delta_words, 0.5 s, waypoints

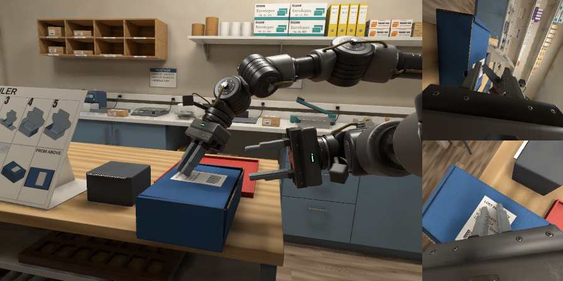R -54 197 626, -51 80 -32, -52 0 85, 17. L 88 152 535, -98 20 6, -20 -98 8, 43. Base. Camera 298, 1 20 98, 100 -4 0

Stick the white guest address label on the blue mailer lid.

R down 1 tipaway 0 open 10 L right 17 up 25 near 78 tipaway 1 cw 18 tipright 5 open 13 B499500500
